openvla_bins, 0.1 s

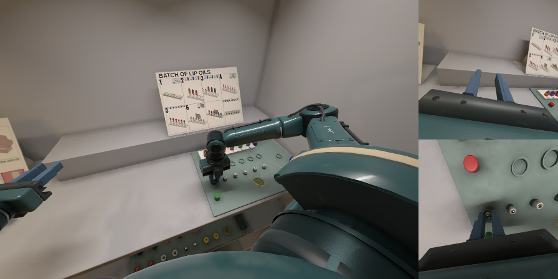R 22 173 596, 0 79 61, 94 -20 26, 15. L -435 77 377, -12 -49 86, 99 -8 10, 32. Base. Head -37 38. Camera 536, 0 -79 -61

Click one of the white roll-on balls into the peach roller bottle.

128 128 128 128 128 128 17 128 128 128 128 128 128 74 128 128 128 128 128
